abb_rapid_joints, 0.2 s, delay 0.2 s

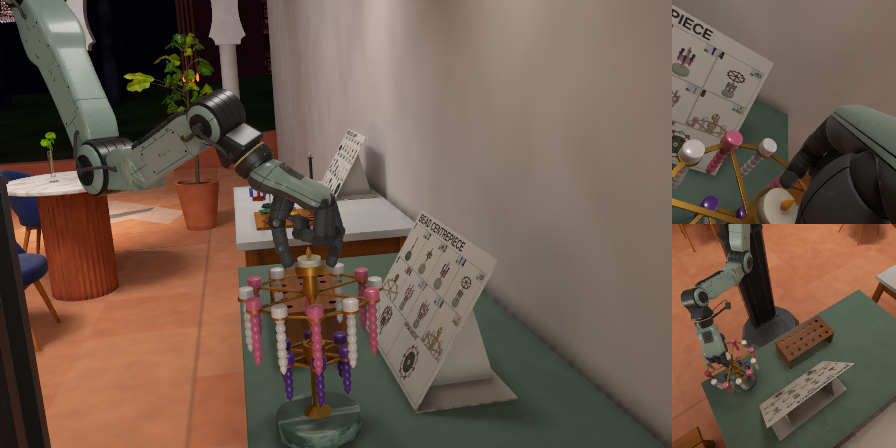R joints 52 23 90 19 -79 -30, 532 -435 303, 2 -1 -100, 94 -34 2, 32, tips 20 20 149, 19 90 150, 8 52 82, -14 50 73. Torso joints 819. Camera 400 -1418 594, 17 96 -23, 98 -19 -5
MoveAbsJ [51.5,22.8,89.9,19.3,-79.4,-29.6], vmax, fine, tool0;
g_MoveTo 32.2;
Set_thumb [19.6,19.9,148.8];
Set_index [19.2,90.2,150.3];
Set_middle [8.4,52.3,81.9];
Set_ring [-14.0,49.8,72.6];
Set_torso [819.1];

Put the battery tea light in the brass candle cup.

MoveAbsJ [51.5,22.8,89.8,19.3,-79.2,-29.6], vmax, fine, tool0;
g_MoveTo 32.9;
Set_thumb [19.5,19.5,148.8];
Set_index [19.4,92.0,150.3];
Set_middle [7.4,52.6,88.7];
Set_ring [-13.5,48.4,78.5];
